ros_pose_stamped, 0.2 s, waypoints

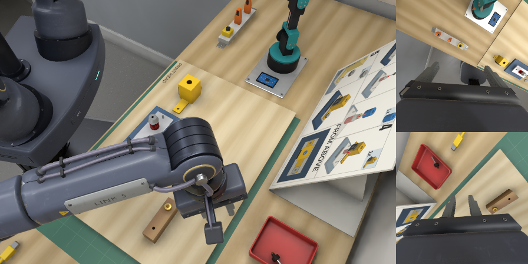R 588 -315 858, 19 1 -98, -89 -42 -17, 30. L 512 252 1021, 0 0 -100, 0 -100 0, 110. Base. Camera 604 -531 1459, -12 53 -84, 98 19 -2
right_pose: {position: {x: 0.5876, y: -0.3154, z: 0.8577}, orientation: {x: -0.839, y: 0.535, z: -0.076, w: 0.056}}
right_gripper: {position: 0.0305}
left_pose: {position: {x: 0.5125, y: 0.2519, z: 1.0212}, orientation: {x: 1.000, y: 0.000, z: -0.001, w: 0.000}}
left_gripper: {position: 0.1100}
base: {forward: 0.0000, left: 0.0000, turn_left: 0.000}

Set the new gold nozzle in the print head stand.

right_pose: {position: {x: 0.5369, y: -0.3097, z: 0.8555}, orientation: {x: -0.937, y: 0.347, z: -0.038, w: 0.021}}
right_gripper: {position: 0.0310}
left_pose: {position: {x: 0.5123, y: 0.2518, z: 1.0213}, orientation: {x: 1.000, y: 0.000, z: 0.000, w: 0.000}}
